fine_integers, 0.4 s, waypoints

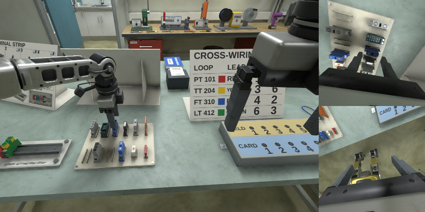R 305 -153 307, 0 0 -100, 0 -100 0, 110. L 553 197 79, 0 0 -100, 99 12 0, 54. Base. Camera 127 5 467, 80 5 -60, 6 -100 0
30548,-15293,30714,-31403,12,2,11000,55277,19691,7905,-20842,-23469,-9,5402,0,0,0

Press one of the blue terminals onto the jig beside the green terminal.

30539,-15289,30737,-31404,12,1,11000,55277,19703,6315,-20796,-23501,33,5402,-22,-14,1
